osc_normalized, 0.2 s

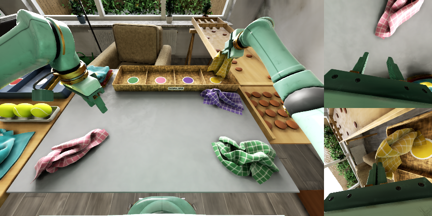R 826 -346 932, 75 -1 -66, -66 1 -75, 2. L 458 227 912, 0 0 -100, 48 88 0, 50. Base. Head 0 52. Camera 217 0 1205, 62 0 -78, 0 -100 0

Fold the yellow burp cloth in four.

[0.000, 0.000, 0.000, 0.000, 0.000, 0.000, 1.00, 0.000, 0.000, 0.000, 0.000, 0.000, 0.000, 0.09, 0.000, 0.000, 0.000, 0.000, 0.000]
